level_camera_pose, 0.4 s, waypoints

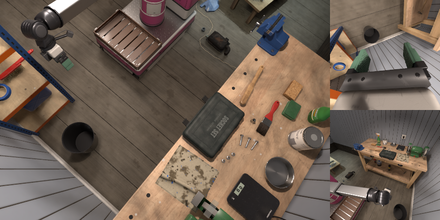R -380 933 474, 31 92 -26, 70 -40 -59, 84. Camera 1081, 9 96 27, 100 -9 0
R405733369531592474570460441084

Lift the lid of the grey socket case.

R428737363543583464563444447081
